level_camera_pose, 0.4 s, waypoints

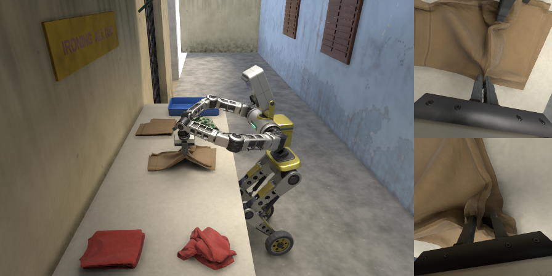R -125 881 1593, 2 97 -24, -8 24 97, 33. L -130 812 1414, -1 98 21, 100 0 5, 4. Base. Camera 923, 0 45 89, 100 1 0
R469720648502597476492524597033 L467703603499598521600500505004 B500500500

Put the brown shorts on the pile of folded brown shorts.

R468710651507598479468522592042 L467703603499598521600500505000
